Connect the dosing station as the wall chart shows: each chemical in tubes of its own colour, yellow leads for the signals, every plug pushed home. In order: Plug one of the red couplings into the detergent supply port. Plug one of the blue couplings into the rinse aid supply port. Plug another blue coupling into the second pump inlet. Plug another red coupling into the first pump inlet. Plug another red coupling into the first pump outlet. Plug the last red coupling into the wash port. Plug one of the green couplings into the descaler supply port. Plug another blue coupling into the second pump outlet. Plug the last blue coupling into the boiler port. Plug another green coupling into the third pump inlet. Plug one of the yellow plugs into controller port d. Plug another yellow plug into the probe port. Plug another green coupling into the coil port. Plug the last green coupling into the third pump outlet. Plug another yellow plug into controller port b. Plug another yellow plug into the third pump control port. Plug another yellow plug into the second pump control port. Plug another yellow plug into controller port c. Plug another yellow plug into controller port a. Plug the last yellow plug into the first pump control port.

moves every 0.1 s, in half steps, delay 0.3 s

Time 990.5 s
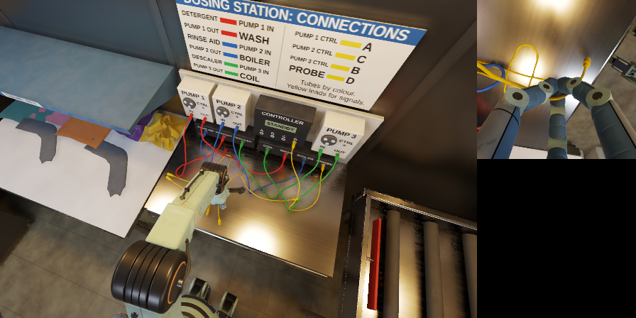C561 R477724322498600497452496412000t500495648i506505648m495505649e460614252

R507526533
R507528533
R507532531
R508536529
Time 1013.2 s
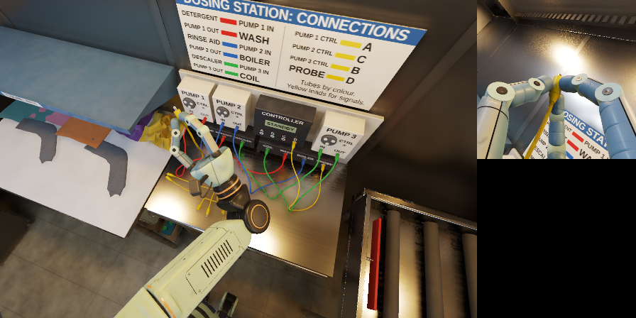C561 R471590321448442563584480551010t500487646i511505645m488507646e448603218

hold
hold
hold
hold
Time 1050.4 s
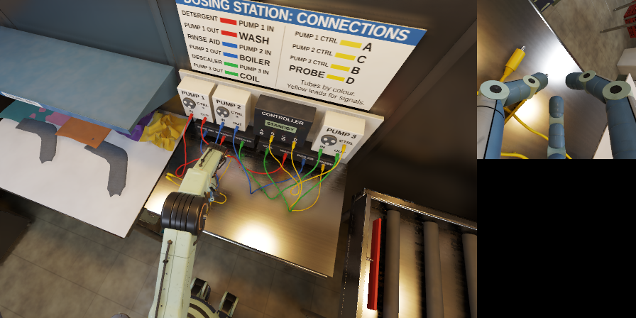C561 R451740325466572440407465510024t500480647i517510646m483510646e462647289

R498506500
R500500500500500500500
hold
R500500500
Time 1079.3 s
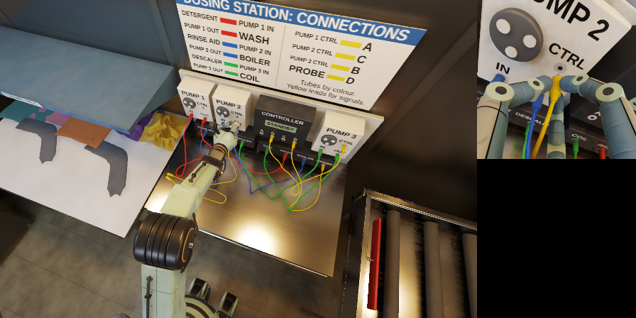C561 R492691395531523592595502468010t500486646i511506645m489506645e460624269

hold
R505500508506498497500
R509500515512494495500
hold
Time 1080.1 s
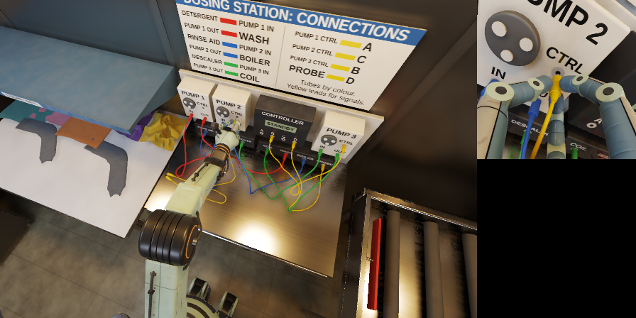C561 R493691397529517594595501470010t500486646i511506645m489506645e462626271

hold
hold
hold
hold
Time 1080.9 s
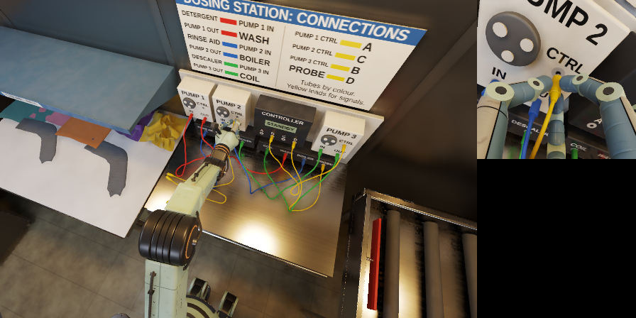C561 R493691397529517594595501470010t500486646i511506645m489506645e461626271

hold
hold
hold
hold
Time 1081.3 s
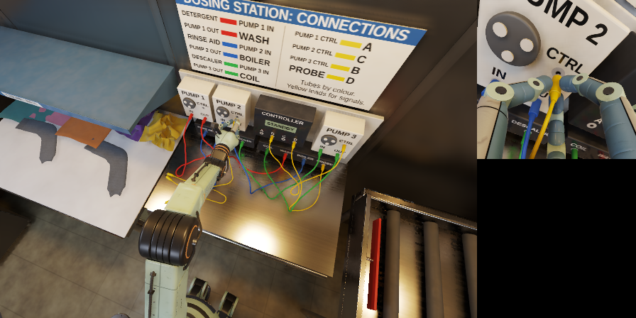C561 R493691397529517594595501470010t500486646i511506645m489506645e461626271

hold
hold
hold
hold
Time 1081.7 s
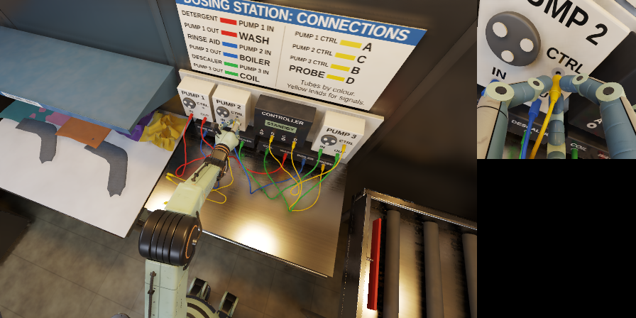C561 R493691397529517594595501470010t500486646i511506645m489506645e461626271

hold
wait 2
R500502502
R500502504
R502502504
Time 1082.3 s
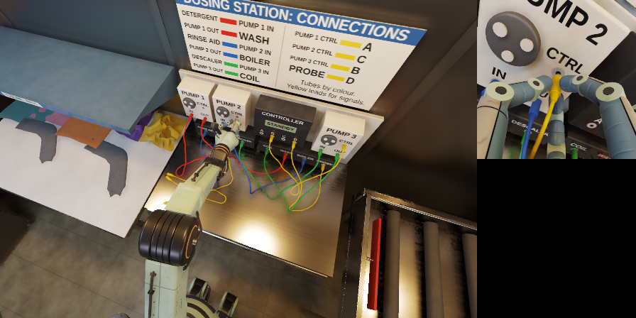C561 R493691397529517594595501470010t500486646i511506645m489506645e461626271

R502500504
R502500504
R502500504
R502500504
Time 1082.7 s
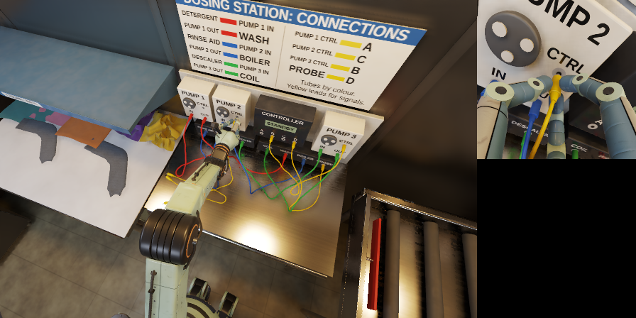C561 R493691397529517594595501470010t500486646i511506645m489506645e462626271

R504500504
hold
Rt501503499i498499499m504497498
Rt501504499i497498499m505496497
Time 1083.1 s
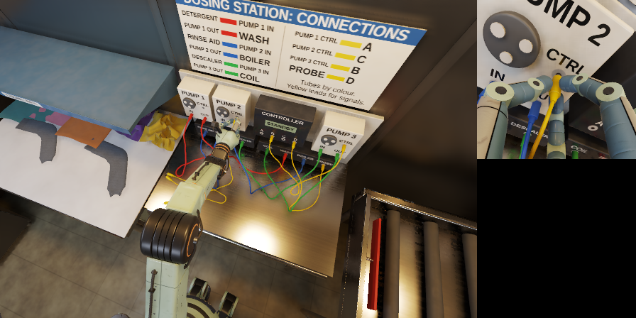C561 R493691398529517594596501470010t500486645i511506645m489506645e462627272

Rt501504498m506496496
Rt501507496i493496496m509494494
Rt501516490i482489487m520488485
R500502504t501524485i473484478m528483476
Rt501519489i478487484m523486482
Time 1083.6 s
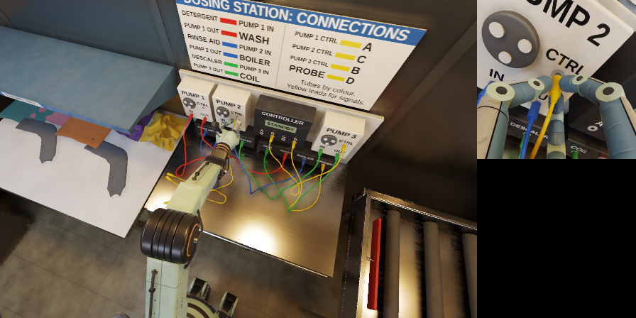C561 R493691398529517594596501470009t500487646i511506645m489506645e462627272

Rt501520488i477486483m524485481
Rt501519489i478487484m523485482
R502500502t501522487i475485481m525484479
R502500504t501524484i472484477m528483475
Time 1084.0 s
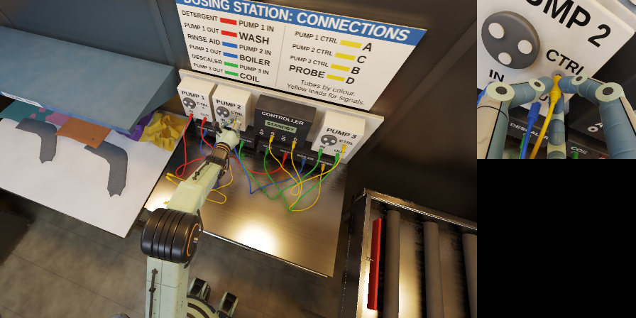C561 R493691399529517594595501470006t500488645i510505644m491505644e462627272

R501500506t501527482i470482474m531481471
R503500508t501527482
R503502510t501526482
R505502514t501526482
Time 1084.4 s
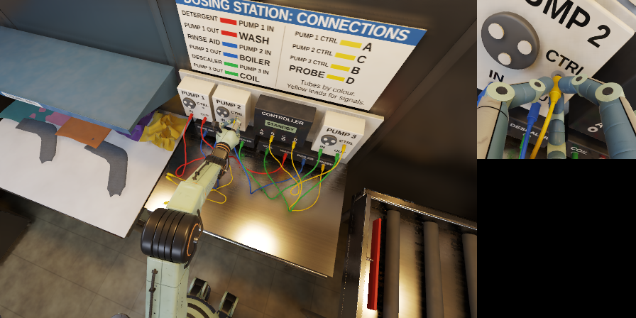C561 R493691399529517594596501470006t500488644i510505644m491505644e462627272

R507500517
R507500517
R506502519
R507502517
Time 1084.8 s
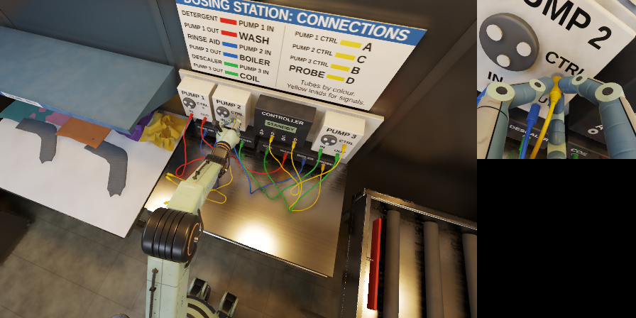C561 R494691400529517594596501470006t500488644i510505644m491505644e462628273

hold
R507500517
hold
Ri469482472m531482472
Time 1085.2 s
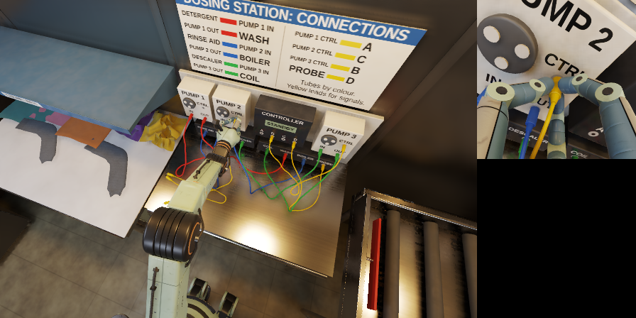C561 R494691401529517594596501470006t500488644i510505644m491505644e462629274

hold
Rt500524484i471484475m529483475
R505502510t500519489i477487483m523486483
R504502504t500513493i483491489m517490489
R502500502t500509496i489494494m511493494
R500500500t500507497i492496496m508495496
R498500500t500505498i494497497m506496497
R498500498t500504498i495498497m505497497
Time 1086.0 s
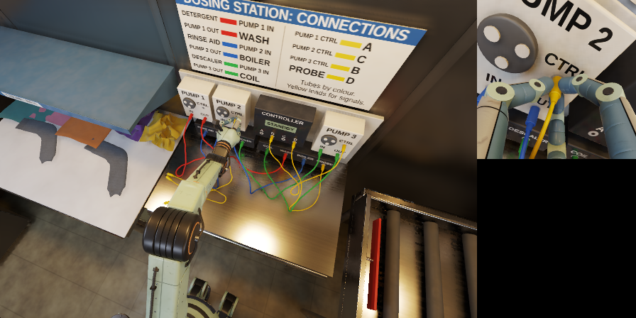C561 R494691400529517594596501470007t500488645i510505644m491505644e462628273

Rt500501499i498499499m502499499
Rt500501500i498500500m501499500
Ri499500500
hold
Rt500501499m501499499
R502494496i499500500
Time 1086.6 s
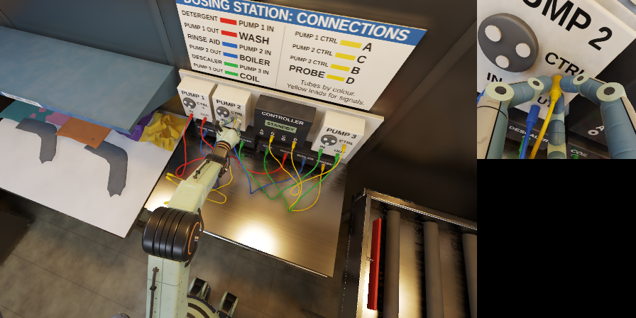C561 R494691400529517594595501470010t500486646i511506645m489507645e462628273

R503488492t500499500i501500500m499501500
R503480484502502500500t500497500i503502500m498502500
R504474478502500498500t500497500i504502500m498502500
R500478476499494492500
R494484475497490484500t500498500m497501500
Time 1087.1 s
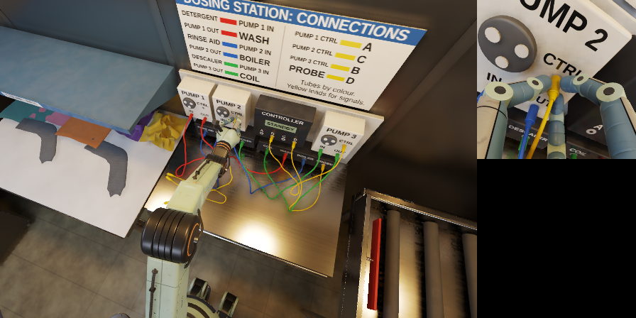C561 R494690399529517594595501470013t500485646i512507645m487508646e462627272

R490488477494486477500t500498500i502501501
R486488481492482475500i502501501
R482490480492478473500t500499501i502501501m498501501
R478494478492476471500
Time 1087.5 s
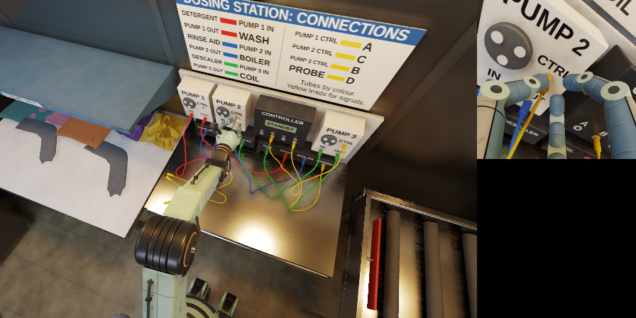C561 R493685394526515595597493475019t500482646i515508645m485509646e462623267

R472496476492476471500
R466498475492476473500
R460502475492474473500
R458504474492474473500
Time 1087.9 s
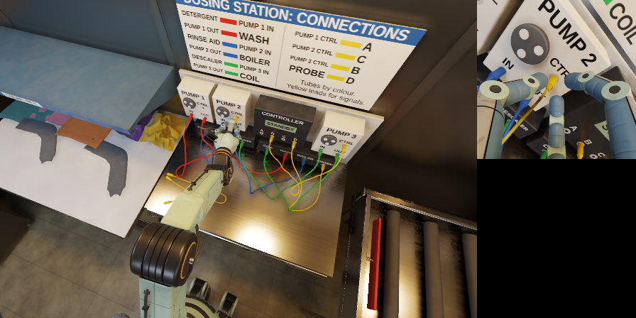C561 R489683389514517598595471492023t500480647i517509646m483510647e462620262

R456508476492474475500
R452508478494474475500
R448512475494472475500
R444514475492472475500
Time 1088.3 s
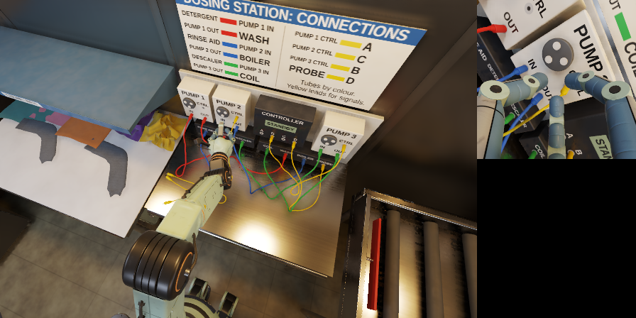C561 R479684383499521598587452511023t500480647i517509646m483510647e462616257

R444518477492472477500
R446522477494470477500
R448524477494470477500
R448526479494470477500
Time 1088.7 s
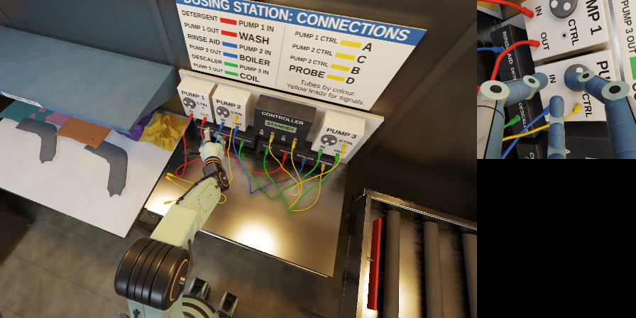C561 R467687378484528595572438530023t500480647i517509646m483510647e460614253

R445526481494470479500
R443530481494470479500
R443532481496470480500
R445532483496470480500
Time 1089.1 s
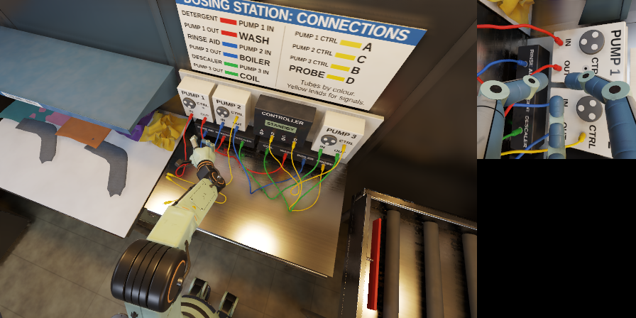C561 R455692373469536588552429547023t500480647i517509646m483510647e459614253

R447534485496468480500
R449540486496468480500
R455540486496470480500
R455538488498468480500
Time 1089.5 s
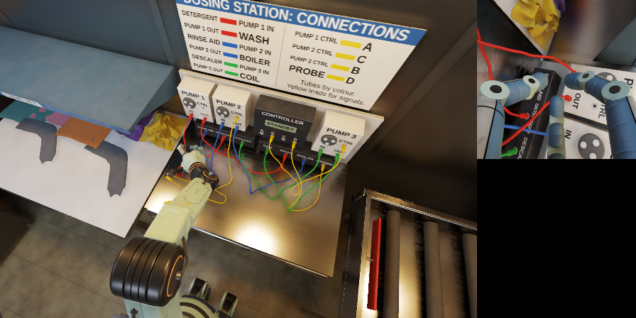C561 R442700369456545578527424559023t500480647i517509646m483510647e458614254

R459538490498468480500
R461540491498468480500
R463542491498468480500
R465540491498470480500
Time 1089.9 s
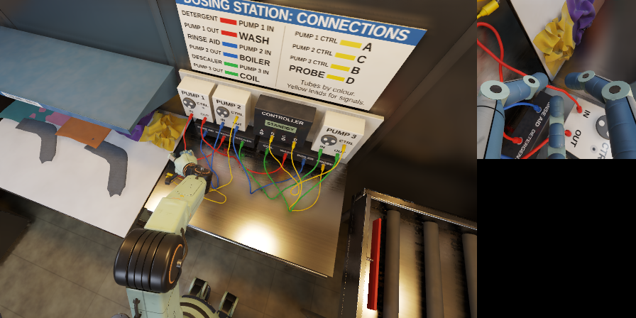C561 R431709366447554565501423564023t500480647i517509646m483510647e457617259

R467540491500468480500
R469542491500468480500
R472542494500470480500
R474540496502470480500
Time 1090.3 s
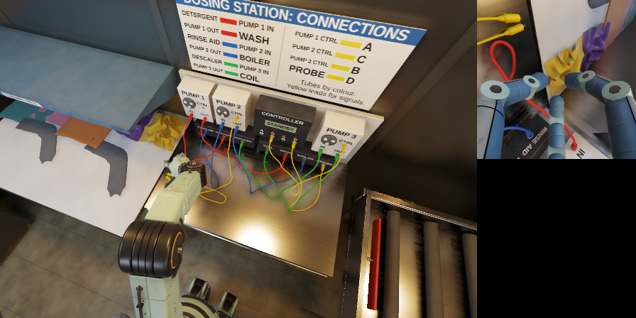C561 R423718363442564551473426562023t500480647i517509646m483510647e455620265

R480540496504470480500
R484540499502470480500
R488536499502470480500
R490534499504472480500
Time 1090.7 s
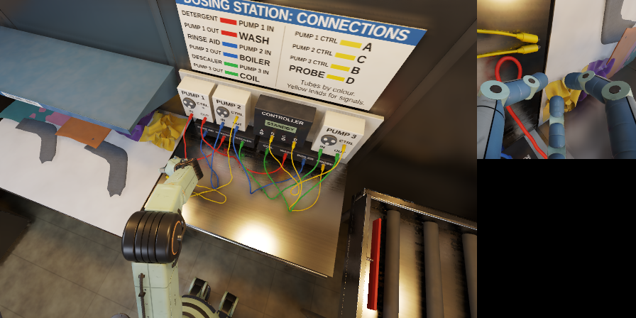C561 R417727362442572538449431552023t500480647i517509646m483510647e453625271

R490534497503478484500
R494530497501484488500
R498528500499492494500
R498526500
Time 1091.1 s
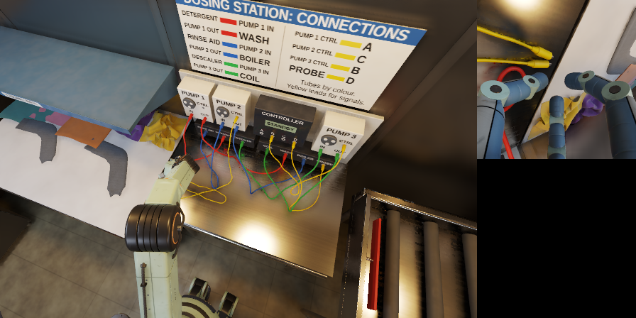C561 R415736361446580528429439537023t500480647i517509646m483510647e451629276

R498518500498500500500
hold
hold
R500506500
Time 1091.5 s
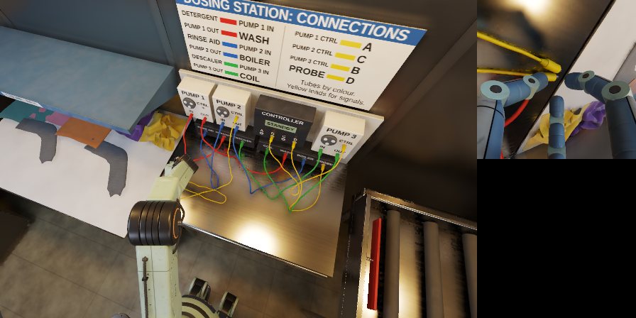C561 R414742361448582524425443533023t500480647i517509646m483510647e450633279

R500514502
R500520502
R498520502
R498514500
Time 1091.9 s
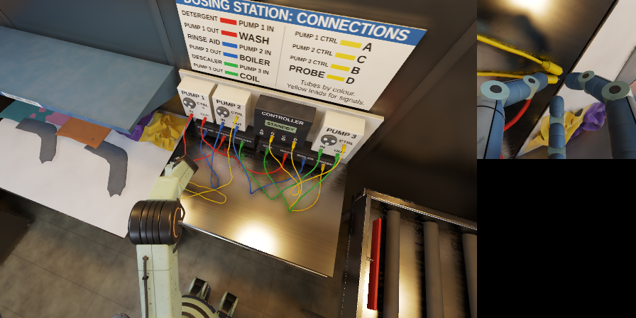C561 R414743361448582524425443534023t500480647i517509646m483510647e450634280

R496508498
R493504493
R489502491
R487500491
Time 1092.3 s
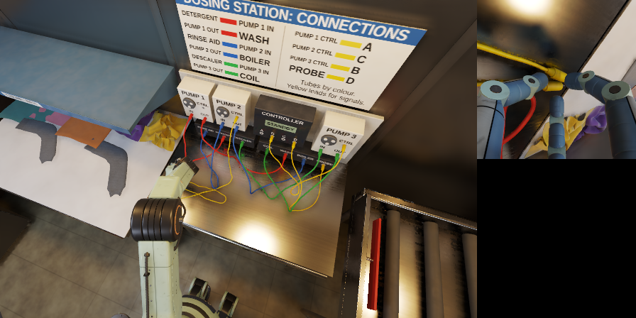C561 R414746361448582524425443534023t500480647i517509646m483510647e450636282

R485500493
R482500494
R480502494
R481500492
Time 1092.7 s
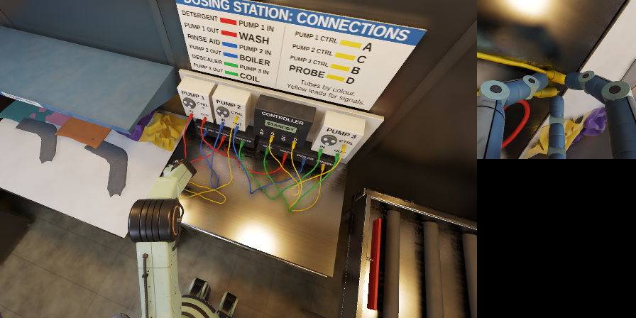C561 R411747359448582524425443534023t500480647i517509646m483510647e449635282

R483498489
R487498485
R491500483
R493502483
